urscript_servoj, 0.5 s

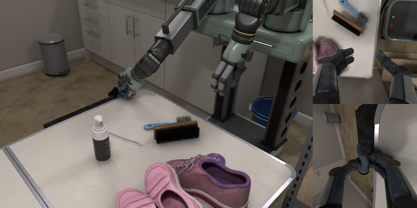R joints -15 70 152 -43 -86 -65, 570 -203 30, 0 -71 -70, 0 70 -71, 10, tips 0 -14 146, 12 14 147, -12 14 147. L joints 14 96 43 8 -95 -13, 510 248 204, 5 -14 -99, -100 0 -5, 53, tips 0 36 146, 12 -34 147, -12 -34 147. Torso joints 586. Camera 1168 659 615, -57 -62 -54, -74 68 0
servoj([-0.2641, 1.2261, 0.152, -0.7584, -1.5075, -1.1423]) # right
rq_move(234) # right
set_thumb([0.000, -0.014, 0.146]) # right
set_index([0.012, 0.014, 0.147]) # right
set_middle([-0.012, 0.014, 0.147]) # right
servoj([0.2445, 1.6797, 0.043, 0.1483, -1.6601, -0.2328]) # left
rq_move(149) # left
set_thumb([0.000, 0.036, 0.146]) # left
set_index([0.012, -0.034, 0.147]) # left
set_middle([-0.012, -0.034, 0.147]) # left
set_torso([0.586])

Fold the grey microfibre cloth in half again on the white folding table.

servoj([-0.4364, 1.2428, 0.186, -0.6984, -1.6279, -1.0314]) # right
rq_move(240) # right
set_thumb([0.000, -0.012, 0.145]) # right
set_index([0.012, 0.012, 0.147]) # right
set_middle([-0.012, 0.013, 0.147]) # right
set_index([0.012, -0.034, 0.146]) # left
